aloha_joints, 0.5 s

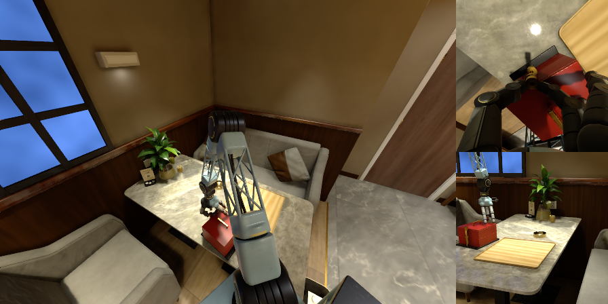R joints 23 47 10 117 -25 17 121, 602 -140 159, 0 0 -100, -40 -92 0, 17, tips 0 -21 175, 30 107 170, 0 19 177, -30 107 170. Torso joints 668. Base. Camera 11 151 1090, 67 -50 -55, -60 -80 0
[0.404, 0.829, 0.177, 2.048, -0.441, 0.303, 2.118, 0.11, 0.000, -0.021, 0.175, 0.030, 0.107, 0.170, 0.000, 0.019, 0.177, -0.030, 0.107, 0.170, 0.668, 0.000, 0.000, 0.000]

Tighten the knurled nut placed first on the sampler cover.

[0.378, 0.826, 0.144, 2.042, -0.353, 0.300, 2.228, 0.00, 0.000, -0.001, 0.166, 0.030, 0.098, 0.176, 0.000, -0.009, 0.163, -0.030, 0.102, 0.173, 0.668, 0.000, 0.000, 0.000]
